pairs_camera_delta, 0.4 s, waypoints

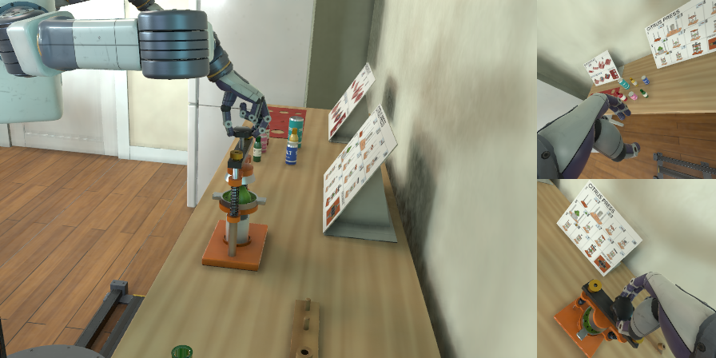R -56 -109 1149, -6 92 38, 98 -1 19, 38, tips 10 18 124, 25 70 125, 6 73 125, -10 40 59, -21 40 53. L -309 -392 1573, -6 92 38, -90 11 -42, 52, tips 15 -13 124, 24 -80 125, 7 -80 125, -10 -40 66, -21 -39 60. Base. Camera 636, 7 -92 -38

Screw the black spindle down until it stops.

R: position x=+0 y=+0 z=+1 rotation rx=+0.7 ry=-9.4 rz=-3.8 grip=-15 thumb thumb_x=+10 thumb_y=+21 thumb_z=-4 index index_x=-2 index_y=-10 index_z=-3 middle middle_x=+0 middle_y=-13 middle_z=-4 ring ring_x=-1 ring_y=+1 ring_z=-2 little little_x=+0 little_y=+1 little_z=-1 | L: position x=+0 y=+0 z=+0 grip=+1 thumb thumb_x=+0 thumb_y=+0 thumb_z=+0 index index_x=+0 index_y=+0 index_z=+0 middle middle_x=+0 middle_y=+0 middle_z=+0 ring ring_x=+0 ring_y=+0 ring_z=+0 little little_x=+0 little_y=+0 little_z=+0 | base forward=+0 left=+0 turn_left=+0.0
